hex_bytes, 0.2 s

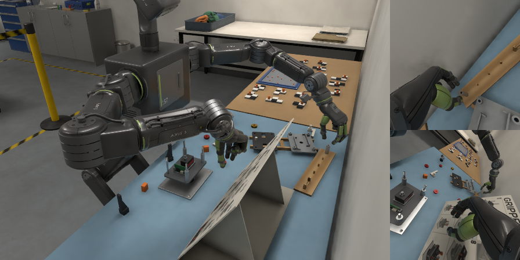R 85 515 719, 0 100 0, 54 0 84, 31, tips 15 24 125, 24 70 125, 6 69 125, -10 40 66, -21 39 59. L 508 595 961, 0 100 0, -68 0 74, 26, tips 14 -26 125, 24 -67 126, 6 -68 126, -10 -41 66, -22 -39 60. Base. Camera 673, -1 50 87, 100 2 0

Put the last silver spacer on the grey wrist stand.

800800800800800800ADD8008008008008008008008008008008008008008008007FF8098E1800800800B8F800800800800800800800800800800800800800800800800800800
